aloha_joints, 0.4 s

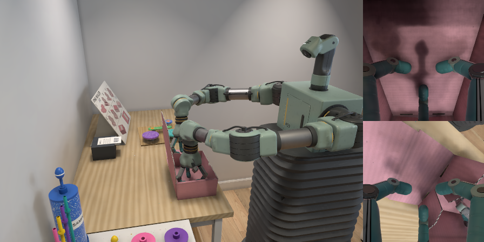R joints 79 42 -78 93 -121 102 107, 534 -193 46, 0 23 -97, -1 97 23, 43, tips 0 -29 133, 26 15 133, -25 15 132. L joints 88 5 -101 75 -118 94 72, 532 -27 2, 0 0 -100, 86 51 0, 45, tips 0 30 133, 26 -15 132, -27 -15 132. Torso joints 306. Base. Camera 726 923 677, -15 -91 -38, -99 17 -1
[1.541, 0.091, -1.761, 1.314, -2.052, 1.645, 1.261, 0.32, 0.000, 0.030, 0.133, 0.026, -0.015, 0.132, -0.027, -0.015, 0.132, 1.378, 0.727, -1.366, 1.616, -2.120, 1.781, 1.870, 0.30, 0.000, -0.029, 0.133, 0.026, 0.015, 0.133, -0.025, 0.015, 0.132, 0.306, 0.000, 0.000, 0.000]

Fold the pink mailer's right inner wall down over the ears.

[1.532, 0.090, -1.764, 1.305, -2.052, 1.641, 1.259, 0.36, 0.000, 0.034, 0.135, 0.029, -0.017, 0.135, -0.029, -0.016, 0.135, 1.464, 0.795, -1.364, 1.596, -2.067, 1.858, 1.763, 0.30, 0.000, -0.030, 0.132, 0.026, 0.015, 0.133, -0.026, 0.015, 0.133, 0.306, 0.000, 0.000, 0.000]
